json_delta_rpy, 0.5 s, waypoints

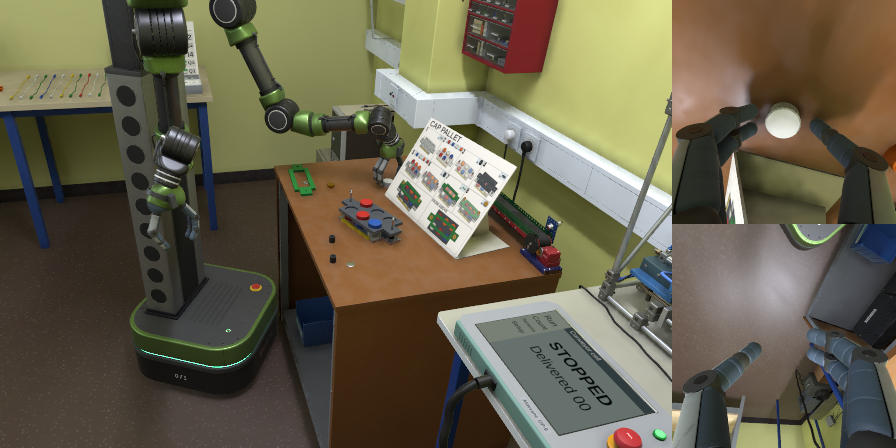R 207 -466 116, 16 0 -99, 55 83 9, 50, tips 0 -34 146, 12 33 146, -12 33 146. L 630 248 23, -2 -2 -100, 64 77 -3, 57, tips 0 38 146, 12 -36 146, -12 -37 147. Base. Camera 835 -1460 826, -19 84 -50, 97 24 4

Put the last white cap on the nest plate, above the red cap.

{"right": {"position": {"x": -0.1, "y": -0.2, "z": -0.1}, "thumb": {"thumb_x": 0.0, "thumb_y": 0.1, "thumb_z": 0.2}, "index": {"index_x": 0.0, "index_y": 0.3, "index_z": 0.0}, "middle": {"middle_x": 0.0, "middle_y": 0.3, "middle_z": 0.0}}, "left": {"position": {"x": -0.5, "y": -0.7, "z": -1.0}, "grip": 0.28, "thumb": {"thumb_x": 0.0, "thumb_y": -12.0, "thumb_z": 0.0}, "index": {"index_x": 0.0, "index_y": 12.0, "index_z": 1.0}, "middle": {"middle_x": 0.0, "middle_y": 12.0, "middle_z": 0.0}}, "base": {"forward": 0.1, "left": -0.2, "turn_left": 0.0}}
